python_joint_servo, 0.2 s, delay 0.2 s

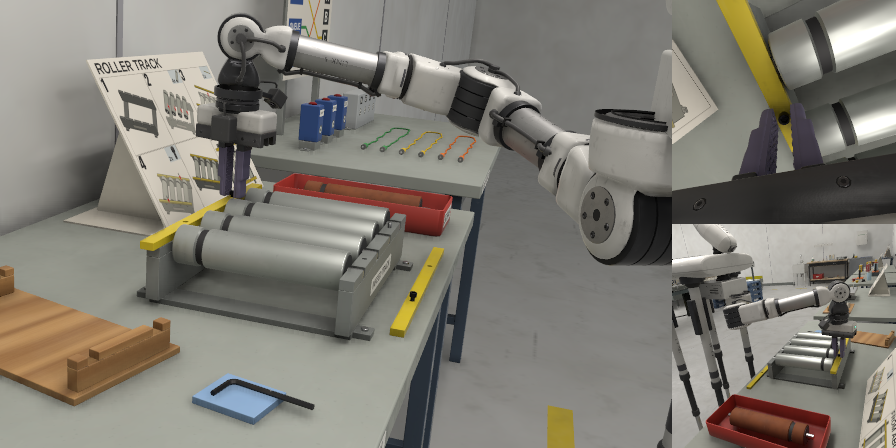R joints 60 101 -83 80 -81 99 -59, 792 -187 100, 1 -1 -100, -99 15 -1, 13. Torso joints 528. Base. Camera 353 880 377, 24 -93 -27, -96 -27 9
arm.servo_j([1.040, 1.764, -1.444, 1.402, -1.413, 1.723, -1.033])
arm.gripper.move(0.013)
torso.move(0.528)
base.move(0.000, 0.000, 0.000)

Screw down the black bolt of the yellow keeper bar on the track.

arm.servo_j([1.035, 1.737, -1.413, 1.401, -1.442, 1.750, -1.948])
